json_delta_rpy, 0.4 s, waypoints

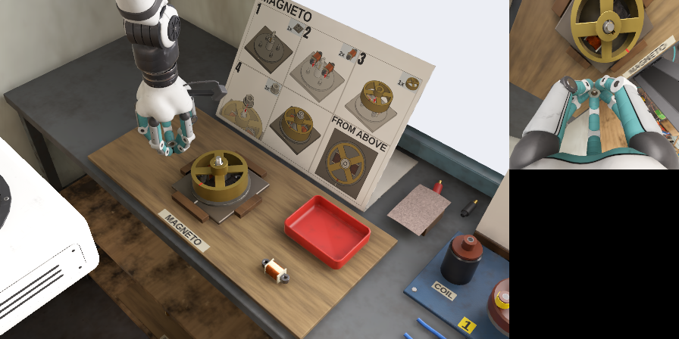R 471 195 113, 0 -1 -100, -99 17 0, 16, tips 0 -16 147, 15 -5 147, 10 13 146, -9 13 148, -15 -5 147. Camera 40 -462 817, 49 50 -71, 70 -71 -1

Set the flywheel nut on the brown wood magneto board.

{"arm": {"position": {"x": -24.5, "y": 40.1, "z": -16.7}, "rotation": {"roll": 0.1, "pitch": 0.0, "yaw": 0.0}, "grip": 0.01, "thumb": {"thumb_x": 0.0, "thumb_y": 7.9, "thumb_z": -3.9}, "index": {"index_x": -6.1, "index_y": 1.0, "index_z": -2.9}, "middle": {"middle_x": -5.1, "middle_y": -4.2, "middle_z": -3.1}, "ring": {"ring_x": 5.1, "ring_y": -10.4, "ring_z": -5.9}, "little": {"little_x": 8.0, "little_y": 3.8, "little_z": -4.5}}}
